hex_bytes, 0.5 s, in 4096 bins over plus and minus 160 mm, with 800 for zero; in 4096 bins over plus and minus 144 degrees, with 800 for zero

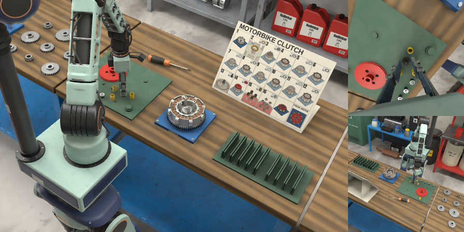R -156 1186 1284, 0 100 0, 20 0 -98, 34. Base. Camera 2113, 3 72 69, 100 -5 0

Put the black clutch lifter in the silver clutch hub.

802801804800800800FFF800800800
